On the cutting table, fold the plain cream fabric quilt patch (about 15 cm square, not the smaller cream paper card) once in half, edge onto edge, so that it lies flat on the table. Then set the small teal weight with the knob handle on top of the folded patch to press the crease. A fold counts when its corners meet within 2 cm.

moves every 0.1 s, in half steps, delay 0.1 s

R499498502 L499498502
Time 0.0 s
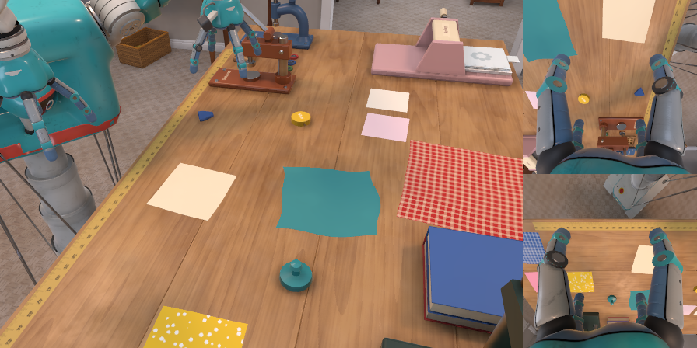C540 R411590387500600500586500551126t500427623i572500623m500572623r428500623e341548372 L478595456501600501414501449126t500573623i573500623m500427623r427500623e481555526

Li502500499r498500499
Li508500496r492500496
R500496500 Li514500492r486500492
Li519500488r481500488
Li514500491r486500491
R499498502 Li510500493r490500493
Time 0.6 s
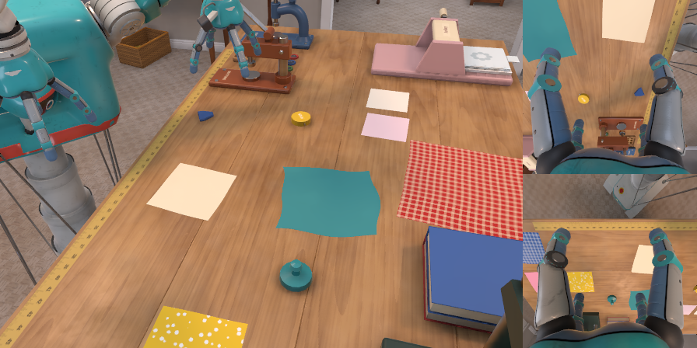C540 R411590387500600501586500551126t500427623i572500623m500572623r428500623e341548372 L478595456501600501414501449126t500573623i586500616m500427623r414500616e481555526

Li505500496r495500496
hold
Lt500499500m500501500
L493506490500494500500t500491500i501500499m500509500r499500499
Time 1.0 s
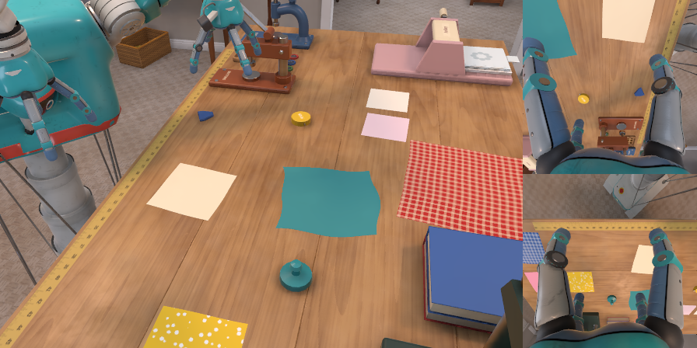C540 R411590387500600500586500551126t500427623i572500623m500572623r428500623e341548372 L478595456501600501414501449126t500573623i595500609m500427623r405500609e481555526

L483522476500484500500t500488500m500512500
L471536463500476500500t500489500m500511500
L466544454500470500500t500492500m500511500
L463548450500468500500t500494500m500511500
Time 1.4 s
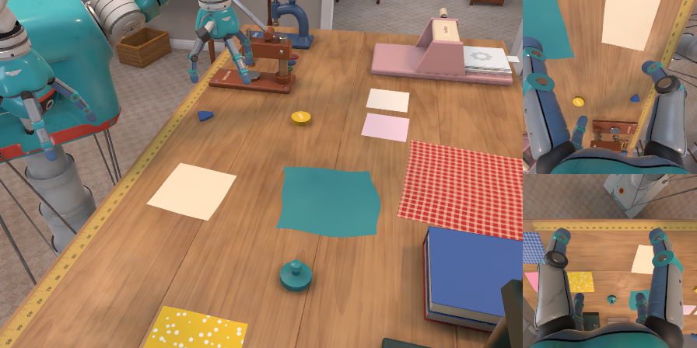C540 R411590387500600500586500551126t500427623i572500623m500572623r428500623e341548372 L476599452501600501418501443111t500562624i596500608m500438624r404500608e481552522

L463548450498468501500t500495500m500511500
L463548450498468501500t500495500m500511500
L463548450498466501500t500494500m500511500e499472430
L466548454500466500500t500492500m500511500
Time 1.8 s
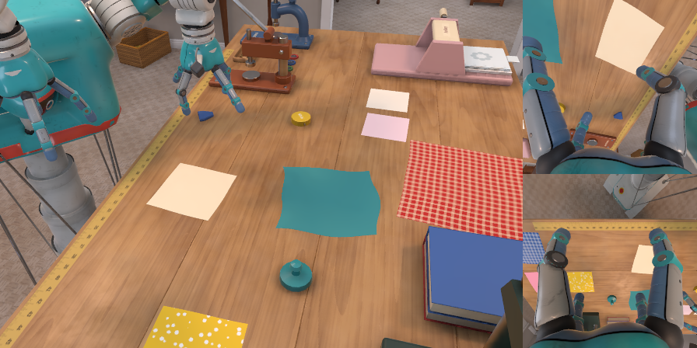C540 R411590387500600500586500551126t500427623i572500623m500572623r428500623e341548372 L467611440501600501436501423088t500554624i596500608m500452624r404500608e482546509

L467544457500466500500t500492500m500512500
L471544463498468501500t500492500m500512500
L476544465498472501500t500493500m500506500
L479552469498482501500t500488499m500506499
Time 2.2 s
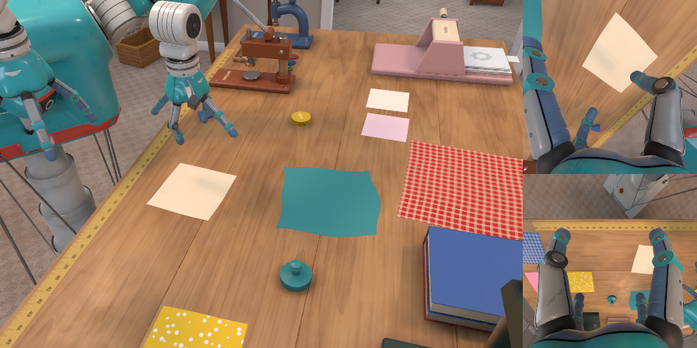C540 R411590387500600500586500551126t500427623i572500623m500572623r428500623e341548372 L460621430500600501457501410065t500544624i596500608m500465624r404500608e482542494

L480562474498492501500t500488500e495508439
L487564485t500496499m500508498
L495554495t500486495i496500503m500525490r504500503
L498534501t500495499i500500501m500504499r500500501
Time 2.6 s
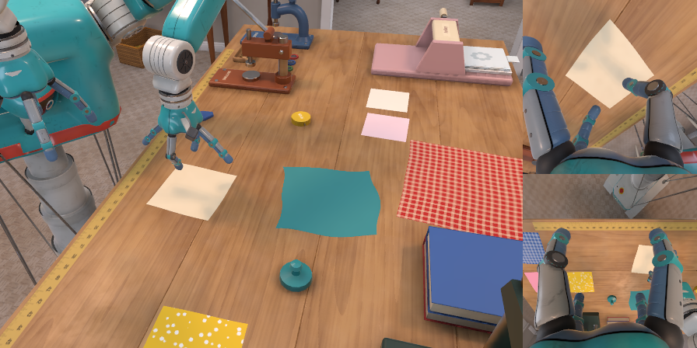C540 R411590387500600500586500551126t500427623i572500623m500572623r428500623e341548372 L456635424500600500465500407047t500532623i596500608m500472623r404500608e481544481

L499514502t500485495i497500502m500514494r503500502
Lt500503503i502500499m500487505r498500499
hold
hold
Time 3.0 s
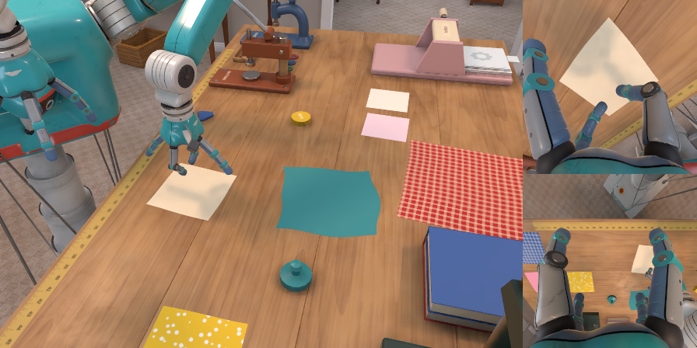C540 R411590387500600500586500551126t500427623i572500623m500572623r428500623e341548372 L456640424500600500464500407023t500521620i594500610m500484619r406500610e482546479

hold
L501496502t500501500
L499494502
L499494502
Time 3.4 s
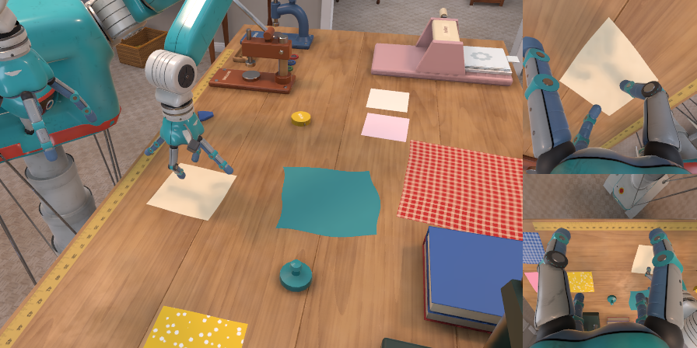C540 R411590387500600500586500551126t500427623i572500623m500572623r428500623e341548372 L456639424500600500464500407042t500528624i596500609m500472623r404500609e482546479

hold
hold
L499522502
L499546502
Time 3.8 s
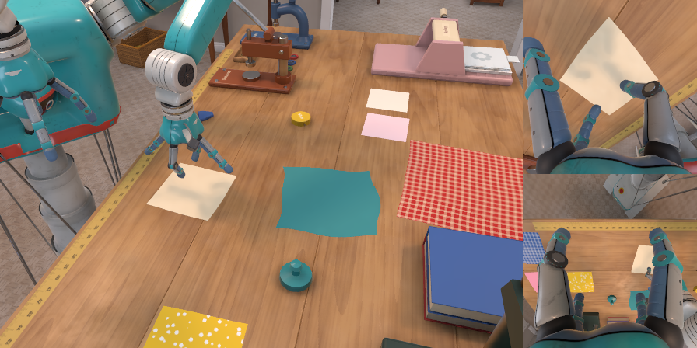C540 R411590387500600500586500551126t500427623i572500623m500572623r428500623e341548372 L456639424500600500464500407043t500528623i596500609m500472623r404500609e482546479

L499562504e511538474
L499562504e514546475
L499550502e508536477
L498534501e503522482
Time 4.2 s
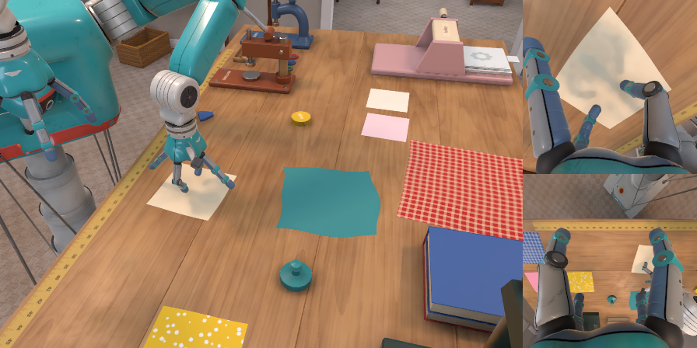C540 R411590387500600500586500551126t500427623i572500623m500572623r428500623e341548372 L456651425500600500464500407043t500528623i596500609m500472623r404500609e484553474

L499516502e502512491
Le501508496
Lm500500501
L499510504502500499500t500502500
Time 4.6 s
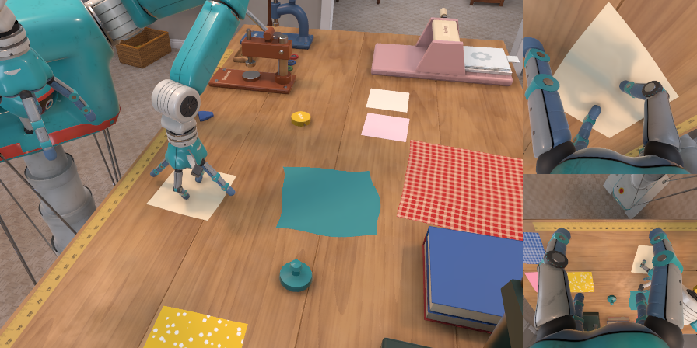C540 R411590387500600500586500551126t500427623i572500623m500572623r428500623e341548372 L455655425500600499464499407042t500527623i596500609m500472622r404500609e484555473

hold
Lt500497501m500502501
L499506504t500497501m500503501
L499502504t500497501
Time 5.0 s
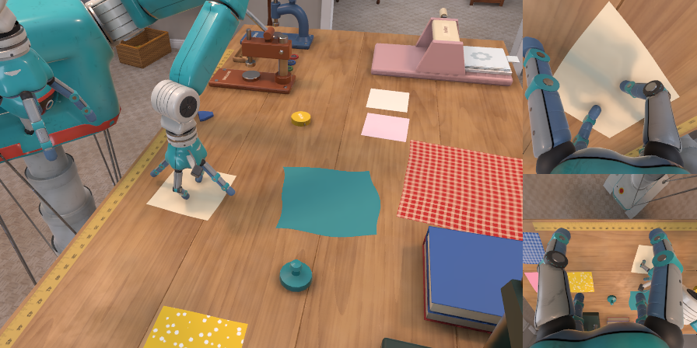C540 R411590387500600500586500551126t500427623i572500623m500572623r428500623e341549372 L455655425500600500464500407042t500527622i596500609m500472622r404500609e484555472

Lt500496501m500503501
Lt500495500m500504500
Lt500495500m500504500
L501504504t500495500m500504500
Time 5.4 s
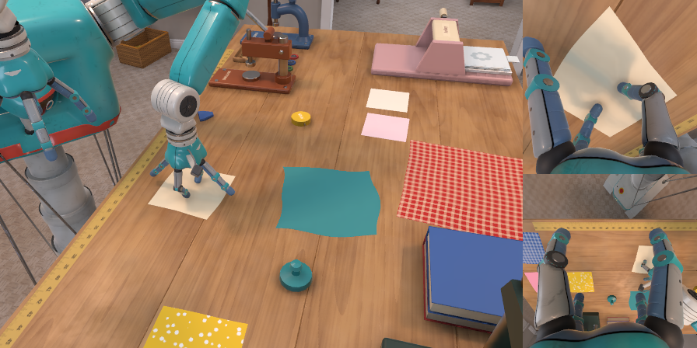C540 R411590387500600500586500551126t500427623i572500623m500572623r428500623e341549372 L455654425500600500464500407034t500522623i596500609m500475623r404500609e484555473

Lt500495500m500504500
Lt500496500m500504500
Lt500496500
Lt500496501m500503501
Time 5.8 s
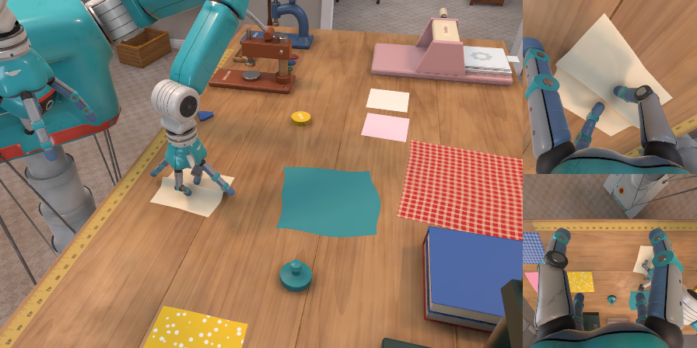C540 R411590387500600500586500551126t500427623i572500623m500572623r428500623e341549372 L455655425500600500464500407024t500517623i596500609m500479622r404500609e484555473

Lt500497501m500503501
Lt500496501m500503501
Lt500496500m500504500
Lt500496500m500504500
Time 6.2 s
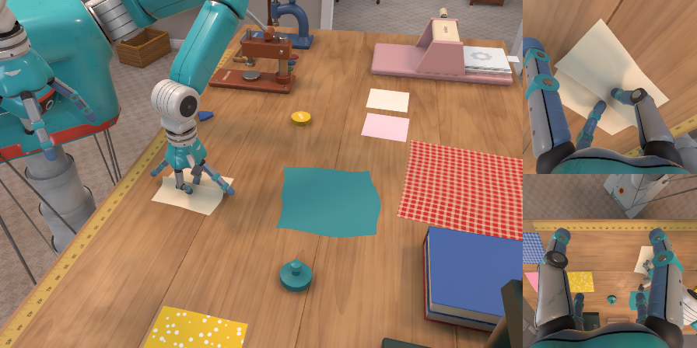C540 R411590387500600500586500551126t500427623i572500623m500572623r428500623e341549372 L455654425500600500464500407013t500510623i596500609m500484623r404500609e484555473

Lt500496500m500504500
Lt500497501m500504501
Lt500497501m500503501
Lt500500501m500504500
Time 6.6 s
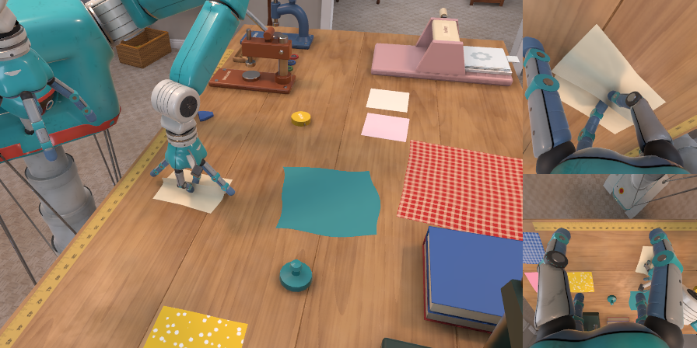C540 R411590387500600500586500551126t500427623i572500623m500572623r428500623e341549372 L455654425500600500464500407003t500505623i596500609m500489623r404500609e484555473

Lt500501500m500505500
L501504504t500498499m500503499
L499502504t500493497i499500501m500507496r501500500
L499498502t500492496i496500503m500508495r504500503
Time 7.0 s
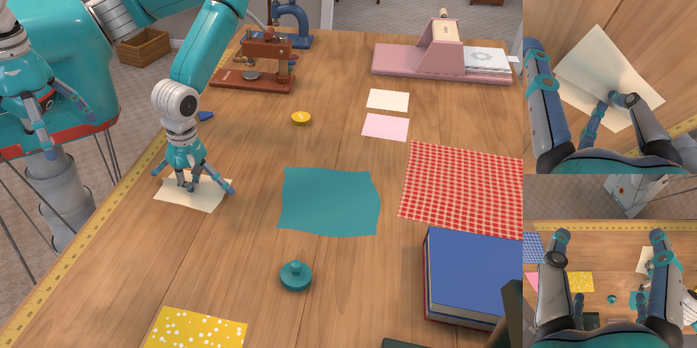C540 R411590387500600500586500551126t500427623i572500623m500572623r428500623e341549372 L455654425500600500464500407002t500505624i596500609m500491624r404500609e484554473

L499490502t500494497i495500504m500507496r505500504
L498478501i496500503m500507497
L496466493t500496498i495500504m500506497
L491458484496500501500i495500503
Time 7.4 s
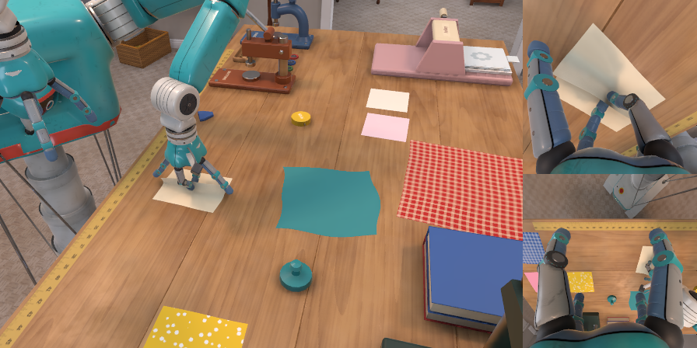C540 R411590387500600500586500551126t500427623i572500623m500572623r428500623e341549372 L455653425500600500464500407000t500504623i591500613m500490623r412500615e484554474

L488454474490500503500i497500502
L487454470485500506500m500505497
L488456472479500508500r497500497
L493464483474500510500m500505498
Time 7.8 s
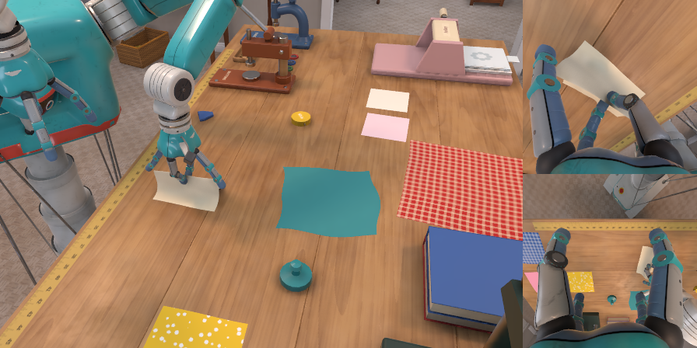C540 R411590387500600500586500551126t500427623i572500623m500572623r428500623e341549372 L453644420498600494464494407000t500504623i587500616m500490623r413500616e483551476

L498474499470502513500r496500497
L505488517470500513500t500497498
L511500530470500513500
L516508541470500513500
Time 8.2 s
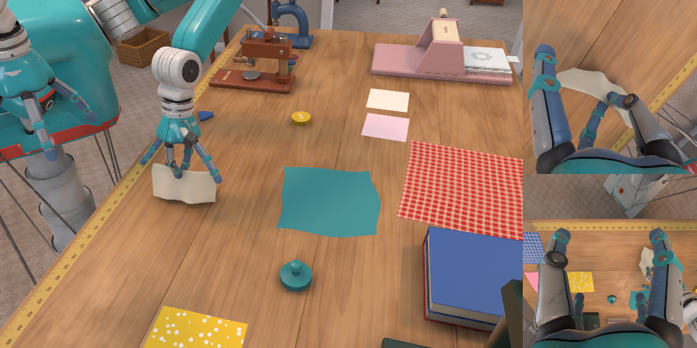C540 R411590387500600501586500551126t500427623i572500623m500572623r428500623e341549372 L453638418490596474465472410000t500504623i587500616m500490623r411500615e486552489

L518516547472500510500
L519520551474500510500i501500500
L519524551476500509500
L518526547481500507500
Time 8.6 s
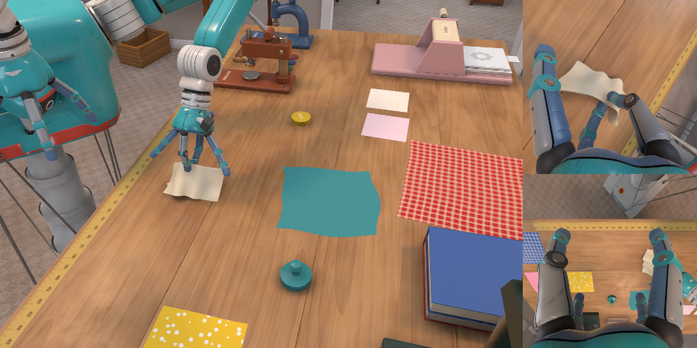C540 R411590387500600501586500551126t500427623i572500623m500572623r428500623e341549372 L456642427482587455468451419000t500504623i588500615m500490623r410500614e488559510

L517530545489500505500i503500498
L515528539
L514526534
L510520526
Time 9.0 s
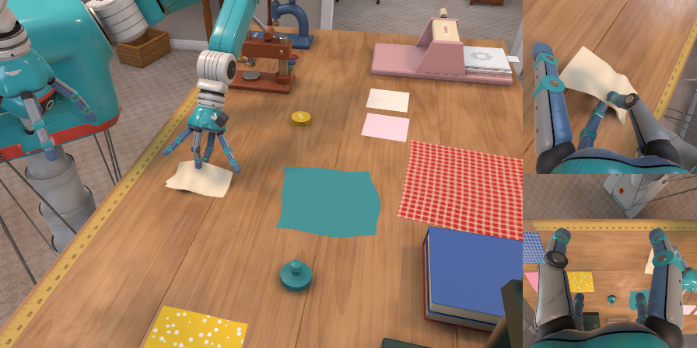C540 R411590387500600500586500551126t500427623i572500623m500572623r428500623e341549372 L460648436479582447470443424000t500504623i590500614m500490623r410500614e485564523

L505514517
L503506510
hold
L501498502
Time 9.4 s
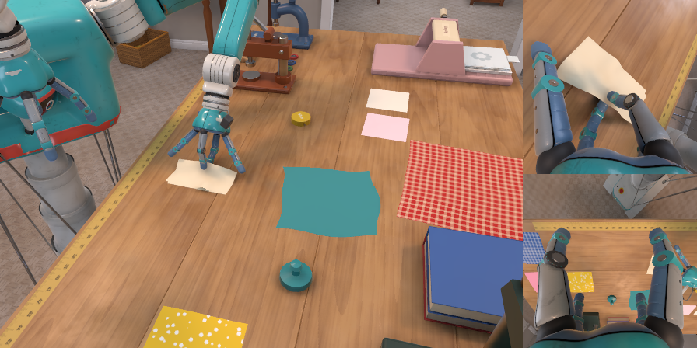C540 R411590387500600500586500551126t500427623i572500623m500572623r428500623e341549372 L461651440479582447470443423000t500504623i590500614m500490623r410500614e484565526

hold
hold
Lr498500498
Lt500501499i502500498m500501498r497500498
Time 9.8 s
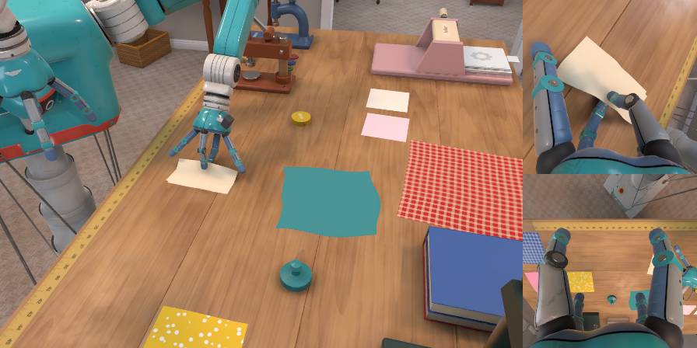C540 R411590387500600500586500551126t500427623i572500623m500572623r428500623e341549372 L461652441479582447471443423000t500504623i590500614m500490623r410500614e484565526

Lt500509500i503500497m500495499r497500497
Lt500514500i506500495m500491500
Lt500513501i507500494
Lr496500497
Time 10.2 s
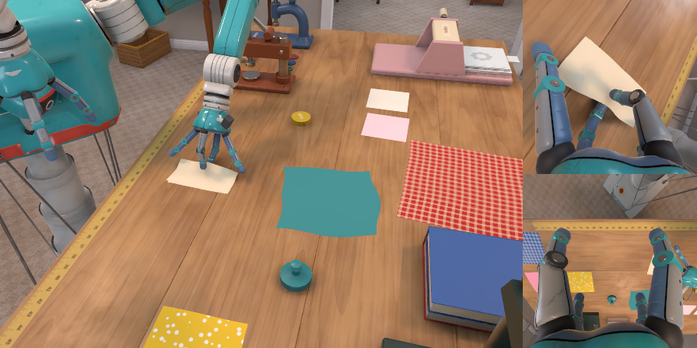C540 R411590387500600500586500551126t500427623i572500623m500572623r428500623e341549372 L461652441479582447470443423011t500511623i591500613m500487622r410500614e484565526

Li503500498
hold
L501496504r497500497
L504490513r497500497
